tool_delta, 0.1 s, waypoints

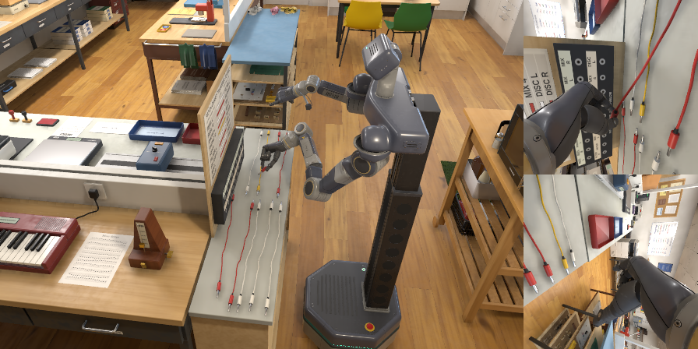R 99 1027 1957, -17 71 69, -97 0 -24, 72, tips 15 -12 123, 15 106 124, 6 43 75, -10 40 66, -21 39 60. L 8 1110 1500, -40 71 -58, 83 0 -56, 2, tips 13 -34 125, 16 -58 125, 7 -45 63, -10 -42 56, -22 -42 51. Base. Camera 1222, 0 61 79, 100 1 0

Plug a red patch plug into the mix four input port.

R500500500500500500499t500500500i500500500m500500500r500499501l501499500 L487481477526500525498t502490497i501508497m500500501r500499500l501501501 B500500500
